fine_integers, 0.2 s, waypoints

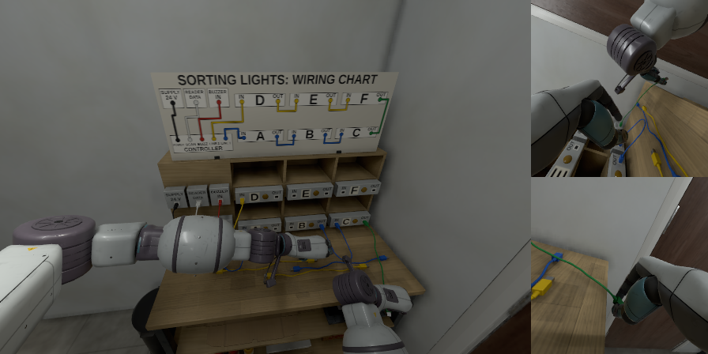R 522 -415 -5, 19 -27 -94, -17 -96 24, 2, tips 22 42 153, 24 73 155, 9 55 79. L 630 -189 137, 55 -43 -72, 18 90 -40, 11, tips 22 -36 153, 24 -80 155, 9 -55 93. Base. Head 0 29. Camera 157 0 695, 88 0 -48, 0 -100 0
52191,-41501,-492,28526,-2031,3095,188,2185,4161,15266,2430,7255,15457,902,5524,7907,63041,-18878,13738,600,24588,-5897,1064,2163,-3604,15335,2351,-7960,15468,858,-5456,9271,0,0,0,-12,5007

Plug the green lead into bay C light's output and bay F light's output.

52087,-41304,-992,28509,-2155,3077,59,2504,5462,14863,2620,6018,15058,902,5531,7906,63030,-18885,13740,602,24588,-5901,1068,2164,-3564,15326,2342,-7948,15467,857,-5460,9286,-2,-2,2,-12,5011
